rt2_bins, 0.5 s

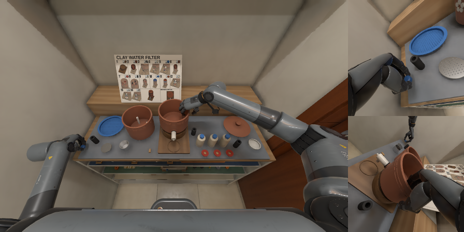R 588 -88 191, 26 0 -97, 0 100 0, 36, tips 17 20 123, 26 73 125, 6 74 124, -15 73 121. L 433 546 67, 4 3 -100, -96 -27 -4, 13, tips 17 -31 124, 25 -61 125, 6 -59 125, -13 -42 56. Base. Head 0 50. Camera 127 0 710, 64 0 -77, 0 -100 0

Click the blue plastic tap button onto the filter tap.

0 128 128 128 128 128 128 158 128 128 128 128 128 128 128 128 128 128 128 128 123 112 152 158 93 84 255 128 128 128 128 128 128 128 128 128 128 128 128 128 128 128 128 128
